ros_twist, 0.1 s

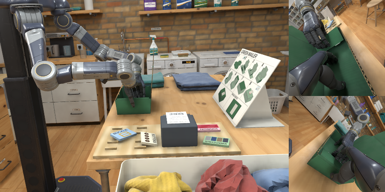R 501 -162 919, 15 18 -97, -2 98 18, 47, tips 15 15 124, 21 78 125, 4 77 125, -13 78 122, -27 80 109. L 498 -29 877, 1 -1 -100, -16 99 -1, 74, tips 16 -1 124, 21 -90 125, 4 -91 125, -12 -92 121, -28 -94 108. Base. Camera 627 -1327 1283, -6 96 -28, 100 5 -5

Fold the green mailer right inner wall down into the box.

right_twist: {linear: {x: 0.002, y: 0.003, z: -0.025}, angular: {x: -0.52, y: -0.09, z: -0.08}}
right_gripper: {position: 0.045}
right_thumb: {thumb_x: 0.000, thumb_y: 0.000, thumb_z: 0.000}
right_index: {index_x: 0.000, index_y: 0.000, index_z: 0.000}
right_middle: {middle_x: 0.000, middle_y: 0.000, middle_z: 0.000}
right_ring: {ring_x: 0.000, ring_y: 0.000, ring_z: 0.000}
right_little: {little_x: 0.000, little_y: 0.000, little_z: 0.000}
left_twist: {linear: {x: 0.000, y: 0.000, z: 0.000}, angular: {x: 0.00, y: 0.00, z: 0.00}}
left_gripper: {position: 0.073}
left_thumb: {thumb_x: 0.000, thumb_y: 0.000, thumb_z: 0.000}
left_index: {index_x: 0.000, index_y: 0.000, index_z: 0.000}
left_middle: {middle_x: 0.000, middle_y: 0.000, middle_z: 0.000}
left_ring: {ring_x: 0.000, ring_y: 0.000, ring_z: 0.000}
left_little: {little_x: 0.000, little_y: 0.000, little_z: 0.000}
cmd_vel: {linear: {x: 0.000, y: 0.000}, angular: {z: 0.00}}
